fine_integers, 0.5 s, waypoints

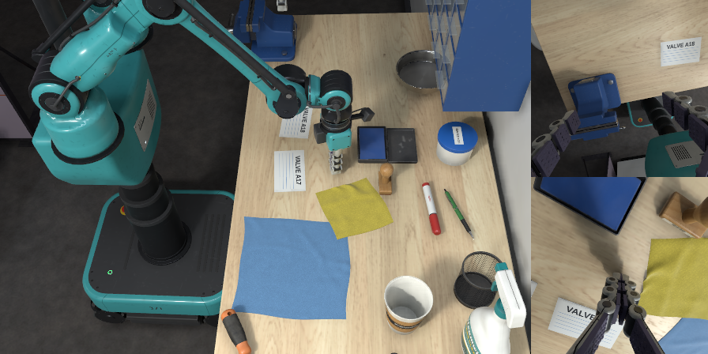R 609 -167 28, 1 -1 -100, 28 -96 1, 0. L 475 220 241, 0 0 -100, 0 -100 0, 116. Camera 600 -1018 1134, -11 59 -80, 99 8 -9
60855,-16703,2751,31028,4369,88,0,47505,21977,24123,-31408,1,24,11599

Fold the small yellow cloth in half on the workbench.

61432,-18062,2759,31071,3935,69,0,47521,21929,24121,-31412,0,3,11600
